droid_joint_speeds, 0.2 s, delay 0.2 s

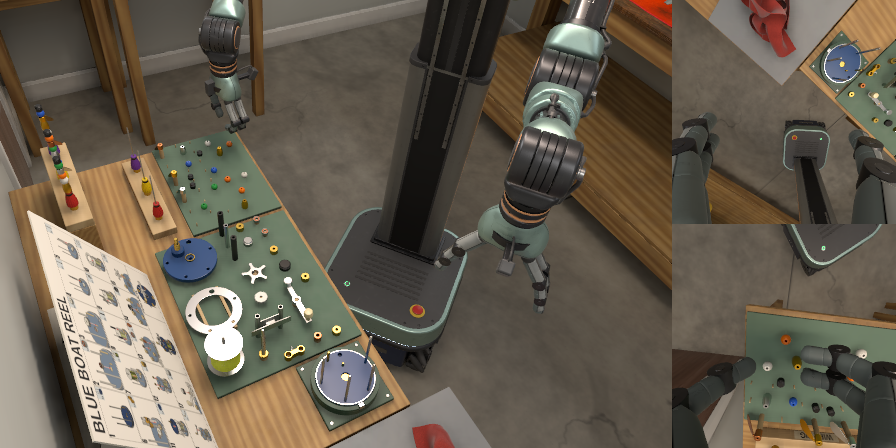R joints -31 50 108 43 -71 -47, 279 -432 70, 0 0 -100, 48 88 0, 40, tips 0 -34 134, 12 23 131, -12 22 131. L joints 55 0 56 0 -111 90, 656 237 311, 0 0 -100, 0 -100 0, 126, tips 0 75 145, 12 -74 147, -12 -74 147. Torso joints 880. Base. Camera 1242 185 1007, -63 -21 -75, -39 92 7

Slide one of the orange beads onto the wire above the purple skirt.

[0.07, -0.15, -0.12, -0.09, -0.01, -0.12, 0.81, 0.000, 0.013, -0.001, 0.000, -0.009, 0.001, 0.000, 0.000, 0.000, 0.00, 0.00, 0.00, 0.00, 0.00, 0.00, 0.00, 0.000, 0.000, 0.000, 0.000, 0.000, 0.000, 0.000, 0.000, 0.000, 0.000, 0.000, 0.000, 0.00]
